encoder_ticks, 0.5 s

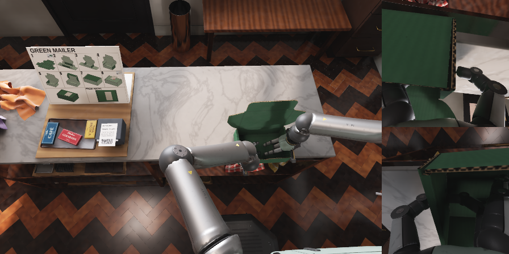R joints 84 18 -119 83 -64 -8 66, 534 -139 872, 5 -12 -99, -1 99 -13, 6, tips 0 -16 130, 23 91 138, 0 8 128, -23 86 141. L joints 74 27 -112 102 -49 -48 66, 538 89 878, 50 -4 -87, -2 100 -5, 35, tips 0 28 129, 23 -100 132, 0 -25 130, -23 -96 135. Torso joints 865. Base. Camera 200 338 1940, 40 -2 -92, -4 -100 1
3002,2249,697,2997,1317,1953,2803,6,0,-16,130,23,91,138,0,8,128,-23,86,141,2886,2361,778,3213,1495,1506,2798,35,0,28,129,23,-100,132,0,-25,130,-23,-96,135,865,0,0,2048

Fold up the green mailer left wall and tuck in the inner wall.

2999,2242,693,2990,1313,1951,2804,4,0,-13,129,23,96,135,0,8,129,-23,93,137,2883,2343,782,3203,1483,1504,2810,2,0,11,122,23,-89,140,0,-1,120,-23,-90,140,865,0,0,2048
